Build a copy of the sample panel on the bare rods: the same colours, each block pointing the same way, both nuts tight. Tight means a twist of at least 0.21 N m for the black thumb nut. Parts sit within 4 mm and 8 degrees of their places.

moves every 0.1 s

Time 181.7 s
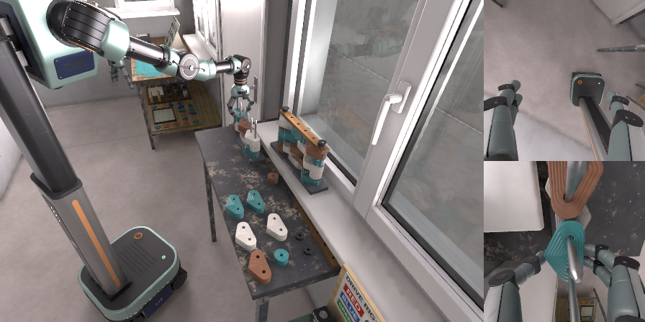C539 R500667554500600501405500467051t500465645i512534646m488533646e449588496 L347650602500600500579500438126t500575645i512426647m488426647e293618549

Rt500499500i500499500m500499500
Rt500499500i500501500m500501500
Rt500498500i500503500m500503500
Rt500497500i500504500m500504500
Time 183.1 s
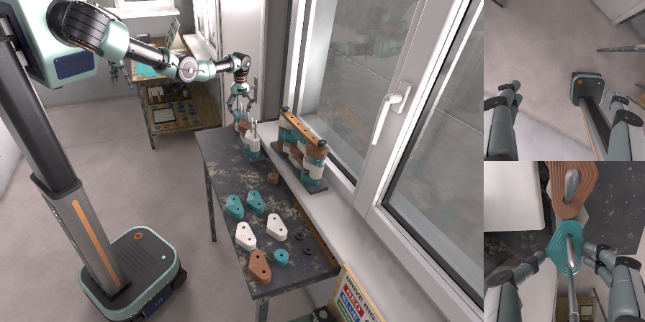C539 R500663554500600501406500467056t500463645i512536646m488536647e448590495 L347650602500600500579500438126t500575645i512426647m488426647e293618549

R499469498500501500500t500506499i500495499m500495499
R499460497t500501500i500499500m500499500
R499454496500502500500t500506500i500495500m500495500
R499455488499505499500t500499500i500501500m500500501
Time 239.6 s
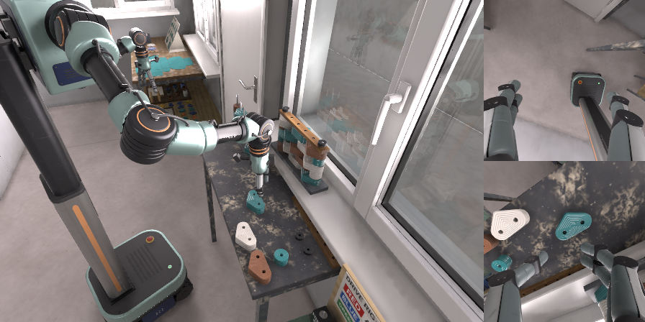C539 R519662421509599504515495599050t500466645i512533646m488533647e454578371 L383650593500600500566500425126t500575645i512426647m488426647e321618551

R509507460502518500500
R508508458502519501500
R507508458502518501500
R507509458502518501500
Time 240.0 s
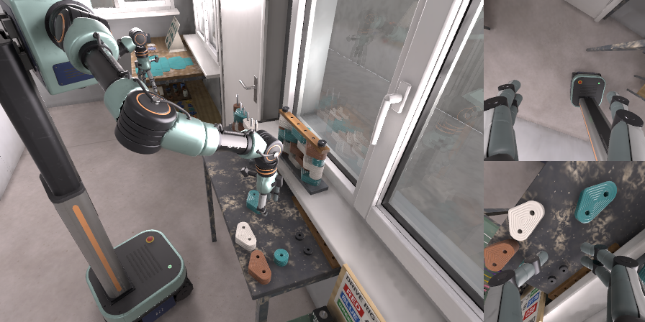C539 R524667402509599505544492589050t500466645i512533646m488533647e456569369 L383650593500600500566500425126t500575645i512426647m488426647e321618551

R508509458502518500500
R508510458502519500500
R508510460502518501500
R508511465502517501500
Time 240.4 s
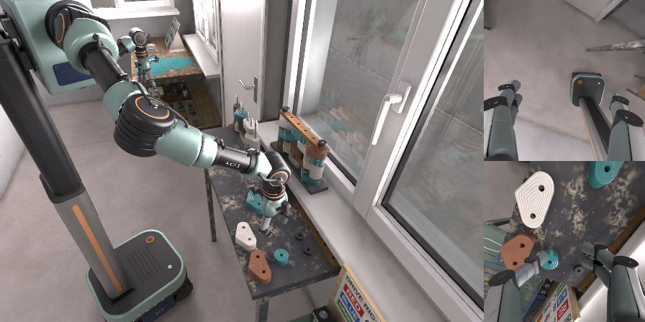C539 R528671384509599506566489574050t500466645i512533646m488533647e455573369 L383650593500600500566500425126t500575645i512426647m488426647e321618551

R508513468502516500500
R506515475502513500500
R504516481501511500500
R502514488500508500500
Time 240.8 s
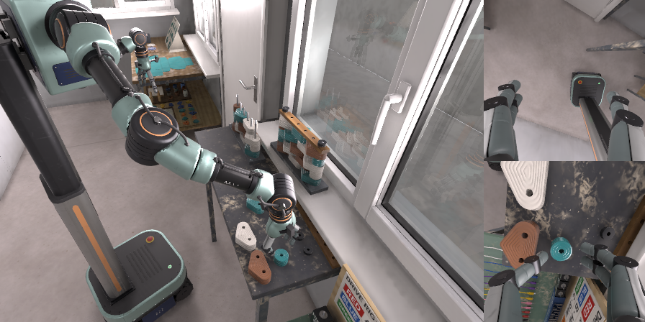C539 R531678373510599507580488559050t500466645i512533646m488533647e455583375 L383650593500600500566500425126t500575645i512426647m488426647e321618551

R501511494500506500500
R499506498
hold
hold
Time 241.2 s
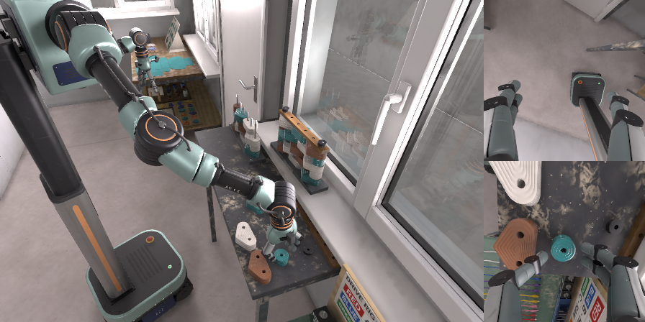C539 R532681372510599507583488554050t500466645i512533646m488533647e456587379 L383650593500600500566500425126t500575645i512426647m488426647e321618551

hold
hold
R499499500
hold
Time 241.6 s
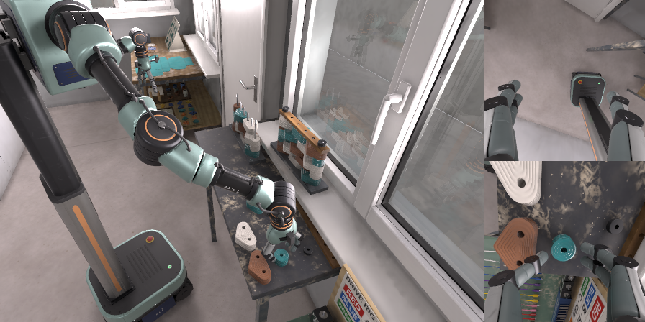C539 R532681371510599507583488555050t500466645i512533646m488533647e456587379 L383650593500600500566500425126t500575645i512426647m488426647e321618551

R498501501
R498503501
R498504501
R499504501
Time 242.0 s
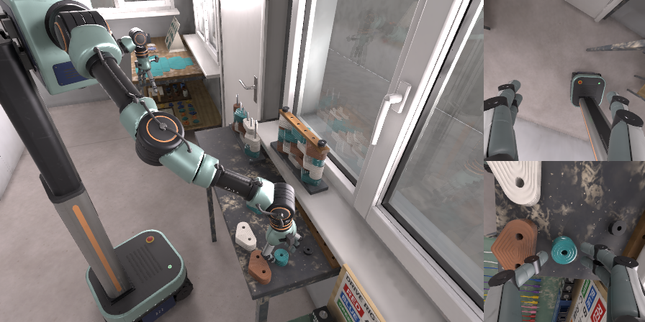C539 R532683372510599507583488555050t500466645i512533646m488533647e456588380 L383650593500600500566500425126t500575645i512426647m488426647e321618551

R500504500
R499504500
R499505500
R498505500
